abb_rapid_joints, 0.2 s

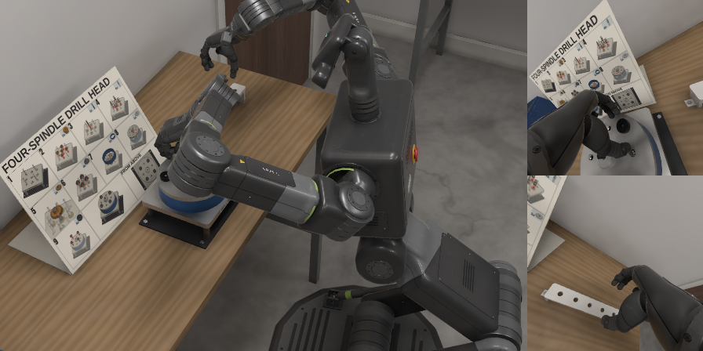R joints 124 63 -88 124 -104 96 -101, 459 -265 180, 0 2 -100, 94 -34 -1, 60, tips 14 9 124, 24 84 126, 6 84 125, -10 40 66, -21 40 59. L joints 132 21 -107 114 78 -77 97, 481 23 130, 1 0 -100, -100 -6 -1, 54, tips 16 -4 124, 23 -73 126, 7 -72 125, -10 -40 66, -21 -39 60. Torso joints 181. Camera -45 1357 1391, 17 -71 -68, -97 -23 0
T_ROB_R: MoveAbsJ [124.0,62.7,-88.3,124.3,-103.5,96.0,-101.3], vmax, fine, tool0;
T_ROB_R: g_MoveTo 60.0;
T_ROB_R: Set_thumb [14.5,9.1,124.3];
T_ROB_R: Set_index [23.9,84.4,125.5];
T_ROB_R: Set_middle [6.2,83.9,125.2];
T_ROB_R: Set_ring [-9.7,39.8,66.0];
T_ROB_R: Set_little [-21.3,39.6,59.2];
T_ROB_L: MoveAbsJ [132.1,20.9,-107.2,113.5,77.8,-76.7,97.5], vmax, fine, tool0;
T_ROB_L: g_MoveTo 53.8;
T_ROB_L: Set_thumb [15.9,-3.8,124.1];
T_ROB_L: Set_index [23.4,-72.9,125.5];
T_ROB_L: Set_middle [6.8,-72.4,124.8];
T_ROB_L: Set_ring [-10.2,-40.2,66.1];
T_ROB_L: Set_little [-21.1,-39.2,59.8];
Set_torso [181.0];

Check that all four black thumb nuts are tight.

T_ROB_R: MoveAbsJ [123.8,62.4,-88.4,123.7,-103.7,95.8,-101.5], vmax, fine, tool0;
T_ROB_R: g_MoveTo 60.3;
T_ROB_R: Set_thumb [14.6,9.4,124.3];
T_ROB_R: Set_index [23.2,84.6,125.5];
T_ROB_R: Set_middle [6.1,83.8,125.3];
T_ROB_R: Set_little [-21.2,39.5,59.2];
T_ROB_L: MoveAbsJ [131.8,20.7,-107.4,113.2,77.7,-76.6,97.4], vmax, fine, tool0;
T_ROB_L: g_MoveTo 56.7;
T_ROB_L: Set_thumb [17.3,-5.2,124.6];
T_ROB_L: Set_ring [-9.9,-39.8,65.3];
T_ROB_L: Set_little [-21.0,-39.1,59.4];
